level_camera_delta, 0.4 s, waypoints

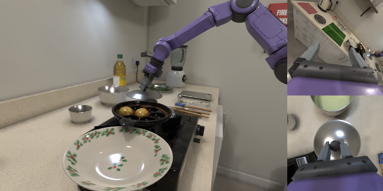R 13 181 836, -37 91 21, 51 0 86, 33. L 418 -43 -178, -89 41 19, 0 -42 91, 94. Camera 319, 1 26 96, 100 -5 0

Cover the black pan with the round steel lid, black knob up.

R499432463500483500468 L500500501
